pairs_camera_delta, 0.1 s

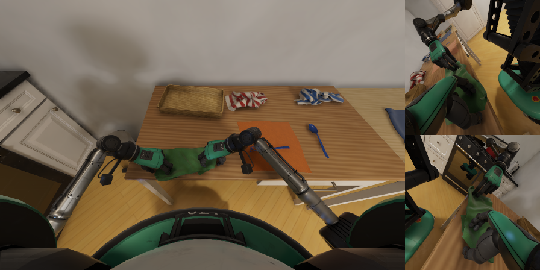R 39 120 577, -4 57 82, -100 -6 -1, 45, tips 15 17 124, 24 77 125, 7 77 125, -10 40 66, -22 39 59. L -178 149 559, 2 57 82, -100 1 1, 46, tips 15 -16 124, 24 -77 126, 7 -77 126, -10 -41 66, -21 -39 59. Base. Head 0 52. Camera 1377, 0 -58 -82

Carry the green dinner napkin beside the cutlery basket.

R: position x=-3 y=+0 z=+0 rotation rx=+0.0 ry=+0.0 rz=-0.1 grip=-9 thumb thumb_x=+0 thumb_y=+5 thumb_z=+0 index index_x=+0 index_y=-4 index_z=+0 middle middle_x=+0 middle_y=-5 middle_z=+0 ring ring_x=+0 ring_y=+0 ring_z=+0 little little_x=+0 little_y=+0 little_z=+0 | L: position x=+2 y=+1 z=+1 rotation rx=-0.1 ry=+0.1 rz=-0.1 grip=-10 thumb thumb_x=+0 thumb_y=-5 thumb_z=+1 index index_x=+0 index_y=+6 index_z=+0 middle middle_x=+0 middle_y=+6 middle_z=+0 ring ring_x=+0 ring_y=+0 ring_z=+0 little little_x=+0 little_y=+0 little_z=+0 | base forward=+0 left=+0 turn_left=+0.0 | head pan=+0.1 tilt=-0.1
